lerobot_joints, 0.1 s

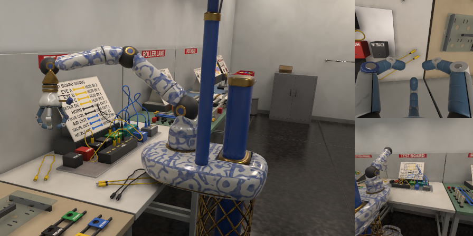R joints 6 50 55 72 -30 75 -19, 549 253 215, -9 15 -98, 46 88 9, 39, tips 0 -28 133, 24 13 133, -23 13 132. Torso joints 588. Base. Camera -314 1241 597, 30 -92 -25, -94 -33 5
{"j1.pos": 6.4, "j2.pos": 50.2, "j3.pos": 54.8, "j4.pos": 71.9, "j5.pos": -30.1, "j6.pos": 75.0, "j7.pos": -18.6, "grip.pos": 27, "thumb_x.pos": 0.0, "thumb_y.pos": -27.7, "thumb_z.pos": 132.9, "index_x.pos": 23.9, "index_y.pos": 13.4, "index_z.pos": 133.0, "middle_x.pos": -23.5, "middle_y.pos": 13.5, "middle_z.pos": 132.5, "t1.pos": 588.3, "forward.pos": 0.0, "left.pos": 0.0, "turn_left.pos": 0.0}

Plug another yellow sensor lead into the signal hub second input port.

{"j1.pos": 7.6, "j2.pos": 54.9, "j3.pos": 54.9, "j4.pos": 70.6, "j5.pos": -28.8, "j6.pos": 72.7, "j7.pos": -21.3, "grip.pos": 27, "thumb_x.pos": 0.0, "thumb_y.pos": -27.2, "thumb_z.pos": 133.3, "index_x.pos": 23.2, "index_y.pos": 13.5, "index_z.pos": 133.1, "middle_x.pos": -23.3, "middle_y.pos": 13.2, "middle_z.pos": 133.0, "t1.pos": 588.2, "forward.pos": 0.1, "left.pos": 0.1, "turn_left.pos": 0.0}
